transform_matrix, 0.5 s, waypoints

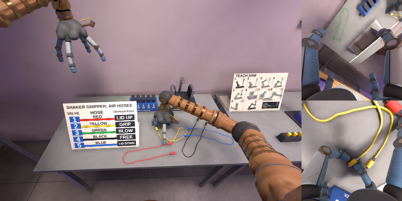R 659 -110 0, 0 0 -100, 4 100 0, 22, tips 0 -21 163, 146 0 157, 0 21 163, -145 0 158. L 765 336 476, 0 0 -100, 0 -100 0, 195, tips 0 110 179, 110 0 179, 0 -110 179, -110 0 179. Base. Camera 120 -2 782, 72 -3 -70, -4 -100 0
right matrix: -0.999 0.039 -0.001 0.659 0.039 0.999 -0.003 -0.110 0.001 -0.003 -1.000 0.000; gripper: 0.022; thumb: 0.000 -0.021 0.163; index: 0.146 0.000 0.157; middle: 0.000 0.021 0.163; ring: -0.145 0.000 0.158
left matrix: 1.000 0.000 -0.002 0.765 0.000 -1.000 0.000 0.336 -0.002 0.000 -1.000 0.476; gripper: 0.195; thumb: 0.000 0.110 0.179; index: 0.110 0.000 0.179; middle: 0.000 -0.110 0.179; ring: -0.110 0.000 0.179
base: 0.000 0.000 0.000

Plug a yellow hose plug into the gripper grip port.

right matrix: -0.999 0.039 -0.001 0.656 0.039 0.999 -0.003 -0.109 0.001 -0.003 -1.000 0.001; gripper: 0.007; thumb: 0.000 -0.013 0.163; middle: 0.000 0.013 0.163; ring: -0.146 0.000 0.158
left matrix: 1.000 0.000 -0.001 0.765 0.000 -1.000 0.001 0.336 -0.001 -0.001 -1.000 0.476
